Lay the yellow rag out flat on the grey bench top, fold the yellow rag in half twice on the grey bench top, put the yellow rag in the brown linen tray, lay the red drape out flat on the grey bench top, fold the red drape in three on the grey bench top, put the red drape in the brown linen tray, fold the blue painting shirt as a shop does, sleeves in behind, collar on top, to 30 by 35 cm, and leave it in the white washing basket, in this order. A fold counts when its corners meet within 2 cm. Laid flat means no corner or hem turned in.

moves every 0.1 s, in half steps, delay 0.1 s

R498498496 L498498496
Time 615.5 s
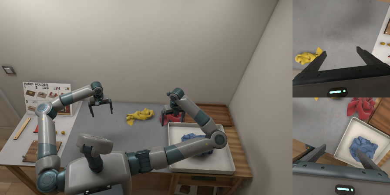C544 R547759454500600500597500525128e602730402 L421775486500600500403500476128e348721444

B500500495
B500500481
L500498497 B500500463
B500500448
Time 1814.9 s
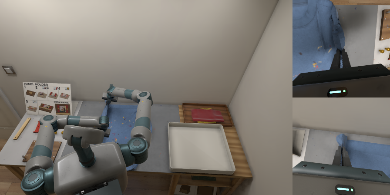C544 R416819554468589532594533501005e504734483 L411820453466594502406466504008e354738436

R525510496502498515500 L521510498501500514500
R521514495501498514500 L518516495499500513500
R518518495501498511500 L517518496501500511500
R513516495500498508500 L511516497500500508500
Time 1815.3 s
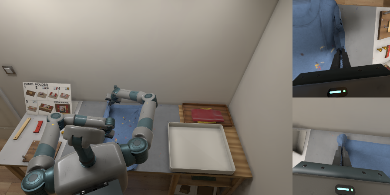C544 R420821554460586532591541503005e511737482 L414822453459591502409458504008e362738438

R507514495500498506500 L508510497502500507500
L504506496
hold
R499498499501500501500 L500500497
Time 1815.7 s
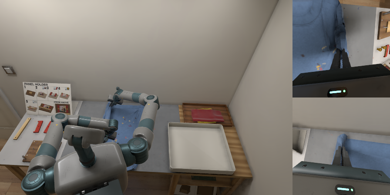C544 R421823554458585532590544503005e513739481 L416824453455589502411455504008e366739438

hold
hold
R500496497
R503496497 L501498496
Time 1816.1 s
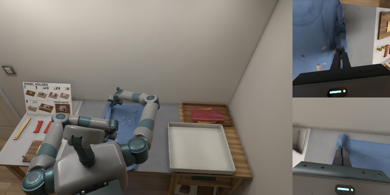C544 R421823554457584532590544504005e513739481 L416824453455589502411455504008e366740438

R506498497 L506498497
R513500498 L513500495
R521502498500500503500 L520500496499500499500
R527504497 L525500496
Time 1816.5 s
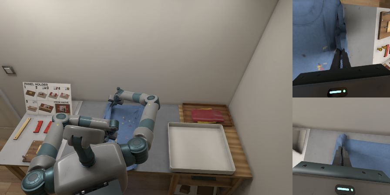C544 R423824554457584532590544504005e515739480 L418824453455589502411455504008e367740438

R528504496 L528500496
R527504497 L530502497
R527502497500500503500 L528502496
R524502497 L524502497
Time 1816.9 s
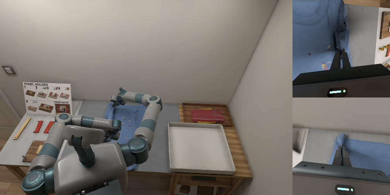C544 R427825554456584532589545504005e518740480 L422825453456590502410456504008e371740438

R520500496 L518502498500500497500
R513500498 L513500498
L506500497
hold
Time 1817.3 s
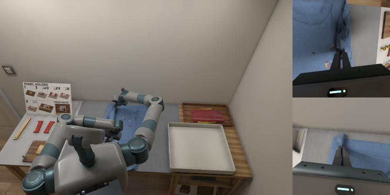C544 R430825554455584532589546504005e521741479 L425825453457590501410457504008e374741438

hold
hold
R500496497
hold
hold
L498498496
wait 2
R500498497
R500500497 L500500497
R501504496 L503504497
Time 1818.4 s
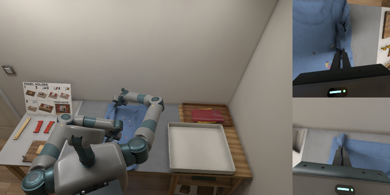C544 R430825554455584532589546504005e521741479 L425825453457590502410457504008e373741438

R501508496 L503510497501500501500
R503510494500500497500 L503512497
R504512496 L503514497
R504512496 L503514497
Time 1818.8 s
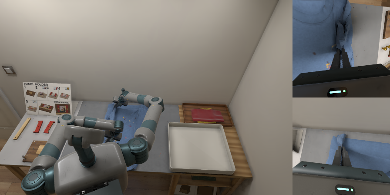C544 R431827553456584532589546503005e521741479 L426828453456590502410456504008e375743438

R504512496 L504514498
R503510494 L504510498
R501506496 L504508498
R501504496
